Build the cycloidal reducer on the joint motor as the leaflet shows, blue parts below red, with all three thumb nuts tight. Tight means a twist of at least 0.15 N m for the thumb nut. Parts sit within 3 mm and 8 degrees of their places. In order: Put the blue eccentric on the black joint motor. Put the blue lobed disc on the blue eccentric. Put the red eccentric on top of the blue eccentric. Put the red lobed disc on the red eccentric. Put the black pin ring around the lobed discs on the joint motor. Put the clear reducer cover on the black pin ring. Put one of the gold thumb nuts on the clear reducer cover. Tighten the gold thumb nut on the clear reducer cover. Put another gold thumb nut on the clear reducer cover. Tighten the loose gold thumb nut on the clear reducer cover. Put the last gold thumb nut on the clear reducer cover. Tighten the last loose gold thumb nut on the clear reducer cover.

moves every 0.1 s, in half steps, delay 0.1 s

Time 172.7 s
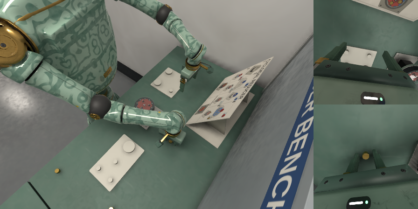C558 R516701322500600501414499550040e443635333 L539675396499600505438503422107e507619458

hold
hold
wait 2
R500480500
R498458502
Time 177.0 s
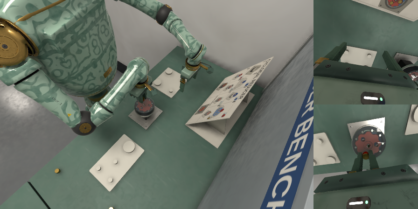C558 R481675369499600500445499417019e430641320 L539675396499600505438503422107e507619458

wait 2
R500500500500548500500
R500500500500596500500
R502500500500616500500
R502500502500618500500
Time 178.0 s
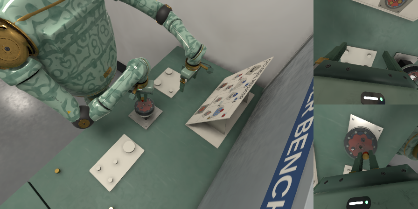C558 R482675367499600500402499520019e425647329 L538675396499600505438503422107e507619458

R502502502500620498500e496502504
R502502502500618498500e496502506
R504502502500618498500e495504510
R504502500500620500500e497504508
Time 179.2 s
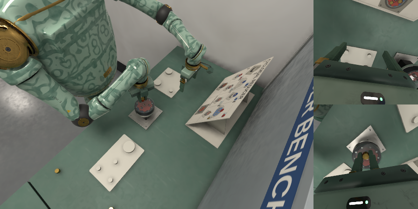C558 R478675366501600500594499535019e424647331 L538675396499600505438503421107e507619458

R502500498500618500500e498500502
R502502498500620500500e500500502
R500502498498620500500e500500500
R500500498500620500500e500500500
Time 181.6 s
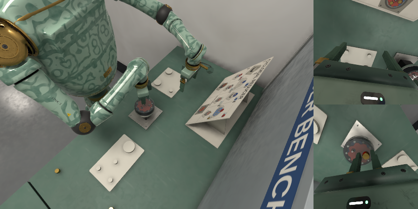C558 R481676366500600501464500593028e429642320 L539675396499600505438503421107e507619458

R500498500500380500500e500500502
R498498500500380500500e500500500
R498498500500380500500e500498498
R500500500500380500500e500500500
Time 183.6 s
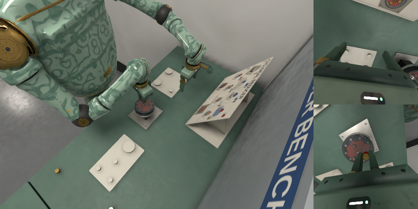C558 R481676366499600501446499584019e424647331 L538675396499600505438503422107e507619458

R502500500498622500500e500502500
R502500500498622498500e500502504
R502500500500622498500e498502504
R502500500500620500500e500500502
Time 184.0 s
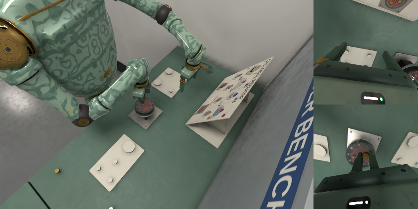C558 R480676365500600500531499595019e424647331 L538675396499600505438503422107e507620458

R502500498500620500500e500500502
R502500500500622500500e498502504
R502500500498622500500e500500502
R502500500500622500500e502498498
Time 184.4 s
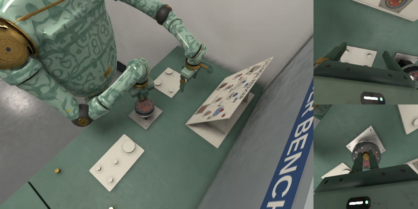C558 R478676366501600500593499538019e423648331 L538675396499600505438503421107e507619458

R502500500500622500500e502500500
R502500500500622500500e500502504
R502500500500620500500e500500502
R502500500500622500500e500500502
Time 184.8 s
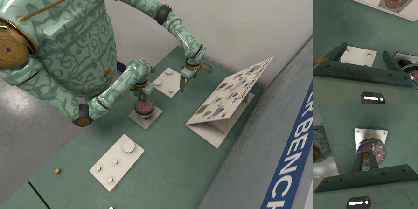C558 R478676368500600499588499453019e423648331 L538675396499600505438503422107e507620458

R502500500500622500500e500500502
R502498500500614500500e500500502
R502498500500574500500
hold
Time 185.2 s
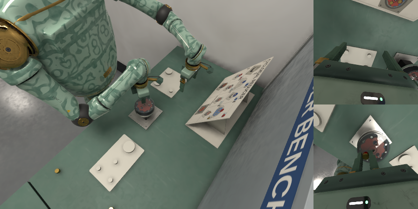C558 R479676369500600499522499402019e423648332 L538675396499600505438503422107e507619458

hold
hold
R502500500500452500515
R500500500500404500509e516488467
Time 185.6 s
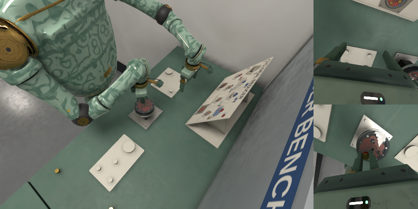C558 R479676369499600499510499400019e423648332 L538675396499600505438503422107e507619458

R500500500500382500500
R500500500500380500500
R500498500500380500500e521478461
R498498500500382500500
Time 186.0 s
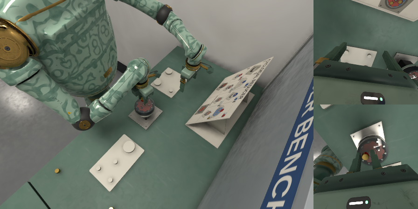C558 R478676368500600499577499436028e426645325 L539675396499600505438503421107e507620458

R498498500502382500500e509488481
R500498500502382500500e502496496
R498500500500382500500e498502502
R498500500500382500500e500502502
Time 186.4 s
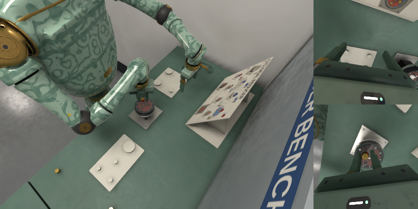C558 R478676367501600500599499517028e429642321 L539675396499600505438503422107e507619458

R498500500500382500500e500500502
R500498500500380500500e502498500
R500500500500380500500e502498498
R500500502500382500500e500502502
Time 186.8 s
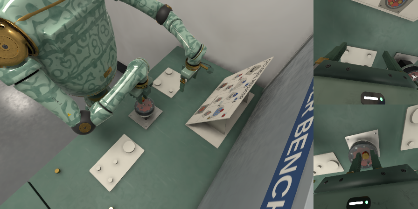C558 R479676365500600500551500586028e429642321 L539675396499600505438503422107e507619458

R500498500500382500500e500502502
R500498500500380500500e500500500
R500500500500380500500e500498498
R500500500500382500500e498500502
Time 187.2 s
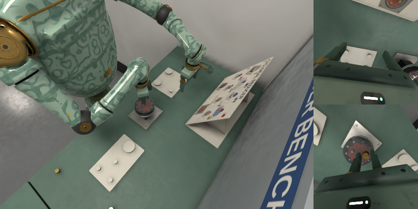C558 R481676366500600500467500594028e429642321 L539675396499600505438503422107e507620458

R500500500500380500500e498502502
R500498500502380500500e500500498
R498498500500380500500e500498496
R498498500500380500500e502498498
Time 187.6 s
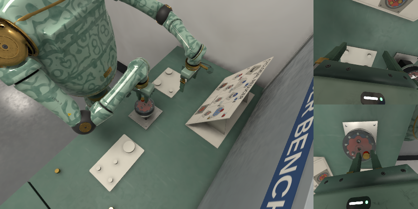C558 R482676367499600501407499536028e429642321 L538675396499600505438503422107e507620458

R500500500500380500500e500502502
R500500500500398500484e500502502
R498500500500478500500
R500498500500564500500
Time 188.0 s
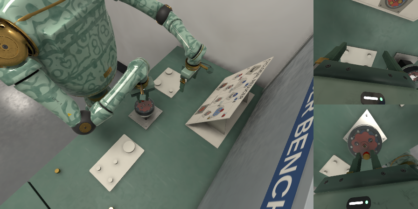C558 R481676368499600500410499456020e429642320 L538675396499600505438503422107e507620458

R500498500500612500500
R500498502500622498500
R502498502500622498490
R502500502500624498500
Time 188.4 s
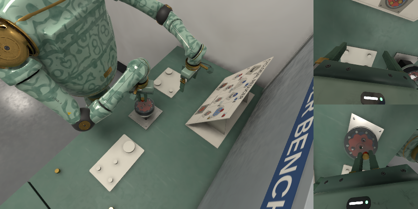C558 R482676367499600500401499516019e426645326 L539675396499600505438503421107e507620458

R502500502500624498500e486510527
R502500500500622498500e493504510
R502500500500622498500e498502504
R502500500500622498500e498502502
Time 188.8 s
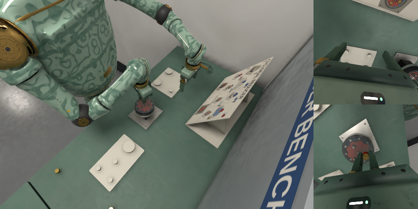C558 R481676366499600501459499591019e423648331 L538675396499600505438503422107e507619458

R502500500500622498500e500500502
R502500500498622500500e500502504
R502500500498622500500e500502506
R502500500500622500500e500500502
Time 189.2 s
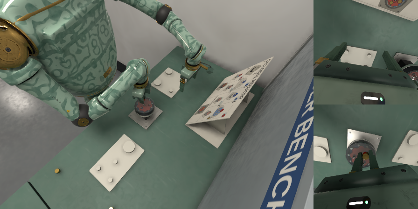C558 R479676365500600501534499594019e423648331 L538675396499600505438503422107e507620458

R502500500500622498500e500500504
R502500498498622500500e498502504
R502500498500622500500e500500502
R502500498500620500500e500500502
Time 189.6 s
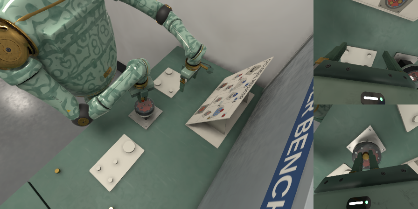C558 R478676366500600500594500533019e423648332 L538675396499600505438503421107e507620458

R502500498500622500500e502500500
R502500498498622500500e500500500
R502500500498620500500e500498500
R502500500500620500500e500498500
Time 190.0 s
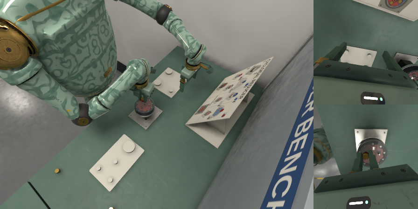C558 R478676368500600500586500449019e423648332 L538675396499600505438503422107e507620458

R502500500500622500500e500500500
R502500498500620500500e497504508
R502500500500620500500
R502500500500604500514e498502506
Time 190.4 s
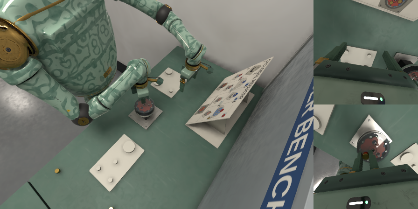C558 R479676369499600499516500401019e423648333 L538675396499600505438503422107e507619458

R502500500500524498509
R500500500500436498500
R498498500500390500500e519484459
R498498500500380500500
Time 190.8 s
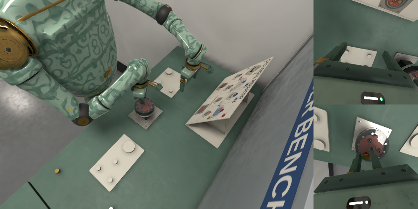C558 R480676369500600499495499400028e423648331 L539675396499600505438503421107e507619458

R500500500500380500500e523478459
R500500500500380500500
R500498500500380500500
R498498498500380500500e507492486
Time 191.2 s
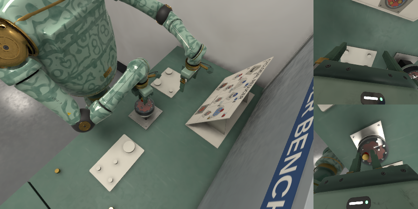C558 R478676368500600499574499432028e428643323 L539675396499600505438503422107e507619458

R498498498500380500500e500500498
R498500500500380502500e500502500
R500498500500380500500e502500500
R500498502500380500500e500500502
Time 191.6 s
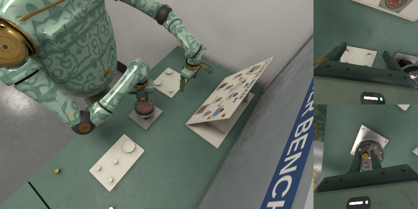C558 R478676366501600499599499514028e429642321 L538675396499600505438503422107e507620458

R500498500500380500500e500500502
R500500500500380500500e500498500
R500500500500380500500e500500498
R498500500500380500500e500502500
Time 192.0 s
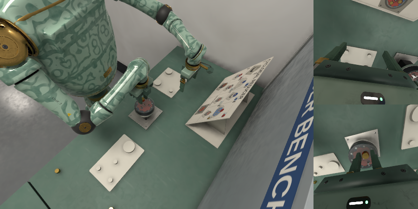C558 R479676365501600500553500585028e429642321 L539675396499600505438503422107e507619458

R498500500500380500500e498502500
R498498502500380500500e500498500
R498498502500380500500e500500500
R498500500500378500500e498502500
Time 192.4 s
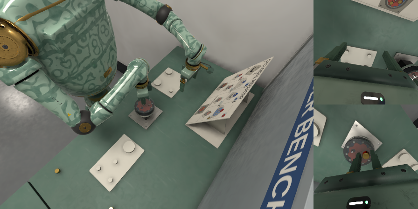C558 R481676365500600500469500595028e429642321 L539675396499600505438503422107e507619458

R500500500500380500500e498502500
R500500500500380500500e500498500
R500500500500380500500e500500500
R500500500500380500500e500500500
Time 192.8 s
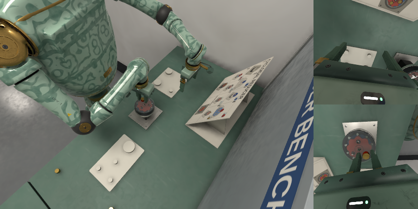C558 R482676367500600500407500536028e429642321 L539675396499600505438503422107e507619458

R500500500500380502500e500500502
R500498500500386502500e504496496
R498498502500428500500
hold
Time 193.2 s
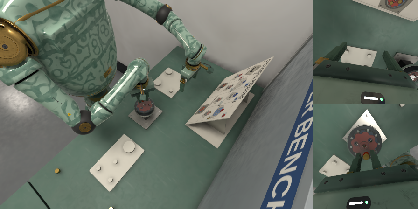C558 R482676369499600500412499453028e429642320 L539675396499600505438503422107e507619458

hold
R500500500
R500500500500508500484
R500500500500548500500
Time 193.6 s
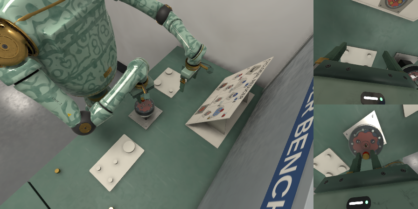C558 R481676369499600500418499443028e429641320 L539675396499600505438503422107e507619458

R500498500500592500500
R502498500500614500500
R502498500500620498500
R502498502500622498500
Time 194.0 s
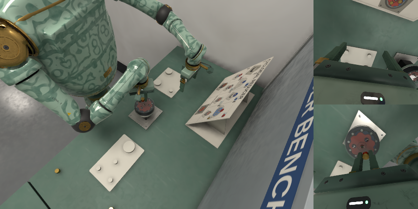C558 R482676368499600500400499494019e427644324 L539675396499600505438503421107e507619458

R502498502500622498490
R502498502500622498500e486512527
R502498502500622498500e493506514
R504498502500620498500e496504508
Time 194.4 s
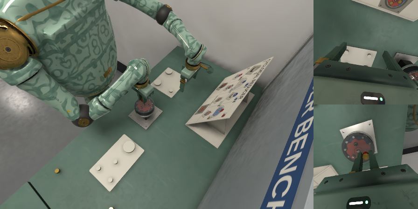C558 R481676366499600500431499572019e424647331 L538675396499600505438503422107e507619458

R504500500500620498500e498502504
R502498500500620498500e498500502
R502498500498620498500e498500502
R502498500498620500500e500500500
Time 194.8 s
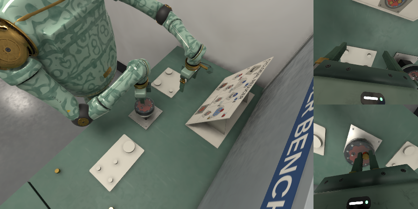C558 R480676365500600501511499599019e423648332 L538675396499600505438503422107e507619458

R502498500498620500500e502500500
R502498500498620500500e502500498
R502498500498622500500e502500498
R502498500500622500500e500500500
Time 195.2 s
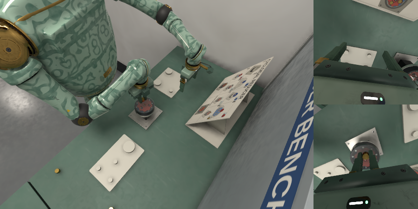C558 R478676366500600500583500556019e423648332 L538675396499600505438503422107e507620458

R502500500500620500500e500500502
R502500500498620500500e502498500
R502500498498620500500e500500500
R502500498500620500500e498500502
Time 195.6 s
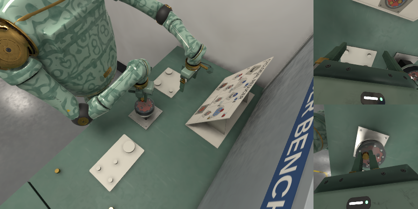C558 R478676367500600500596500473019e423648332 L538675396499600505438503421107e507619458

R500500500500620500500e500500500
R500500500500620500500e500500500
R500498500500604500514e502500496
R500498500500522500509
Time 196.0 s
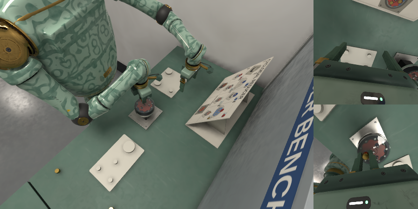C558 R479676369500600499541500409019e423648333 L538675396499600505438503421107e507619458

R498500500500434500500e514488469
R500500500500388500500
R500500498500380500500
R500498500500380500500e521478459
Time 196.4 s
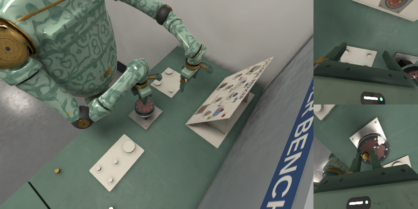C558 R478676369500600499562499421028e425646328 L539675396499600505438503422107e507619458

R500498500500380500500
R500500500500380500500e511488481
R498500500502382500500e500498496
R498498500502380500500e498500498
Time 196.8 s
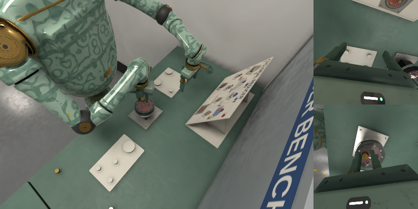C558 R478676367501600499600499497028e429642321 L539675396499600505438503422107e507619458

R498498500500380500500e500502502
R498500500500380500500e500502502
R500500502500380500500e500500500
R500498500500380500500e502498498
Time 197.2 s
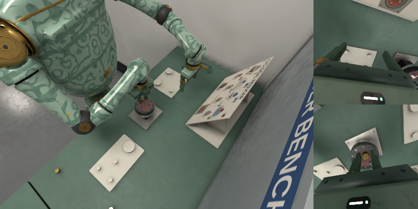C558 R479676365500600500558499582028e429642321 L539675396499600505438503422107e507619458

R500500500500380500500e500502502
R500500500500380500500e498502502
R500500500500378500500e498500500
R500498500500380500500e500498498
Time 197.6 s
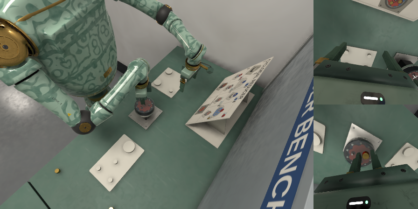C558 R481676365500600501485499599028e429642321 L539675396499600505438503422107e507620458

R498500500500380500500e498502500
R498500500502380500500e498502500
R500500500502380500500e500500498
R500498500500380500500e500500500
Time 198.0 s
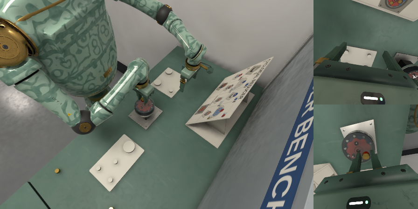C558 R482677367499600501414499551028e429642321 L538675396499600505438503422107e507620458

R500498500500380500500e500500502
R500498502500380500500e500500500
R500500500500380500500
R500500500500380500500
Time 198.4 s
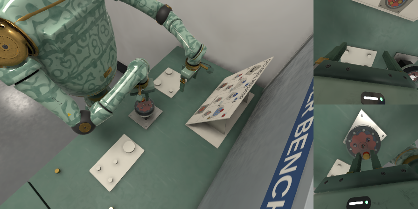C558 R482676368499600500406499467028e429642321 L539675396499600505438503421107e507619458

R500498498500388500500
R500498500500428500500
hold
hold
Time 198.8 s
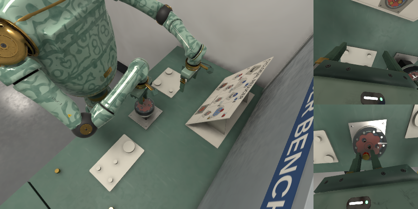C558 R481676369500600499453499412028e432638316 L539675396499600505438503422107e507620458

hold
R498500500500544500472
R498500500500588500500
R498500502500608500500
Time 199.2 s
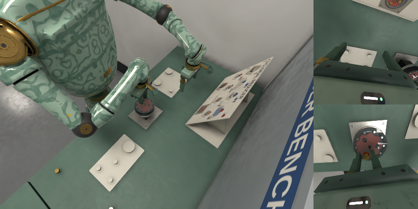C558 R481676369499600499444499417026e431639317 L539675396499600505438503422107e507620458

R500500502500610500500
R500500504502610500500
R500502504500610498500
R500502504500610498500
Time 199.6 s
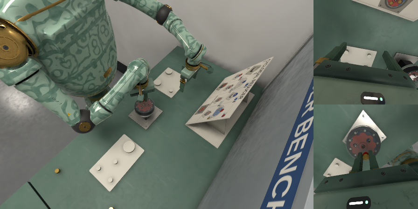C558 R482676367499600500400499490019e426645325 L538675395499600505438503422107e507620458

R502502504500610498500
R502502504502608498500
R504500504500610498500e484512531
R504500504500610498500e493506516
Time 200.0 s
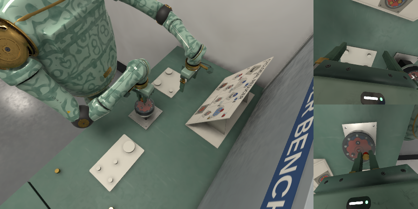C558 R481676366499600500418499557019e423647330 L538675396499600505438503422107e507620458

R504500502500610498500e498502506
R504500502500610498500e498502504
R506500500500610498500e498500504
R506500500500610498500e500500504
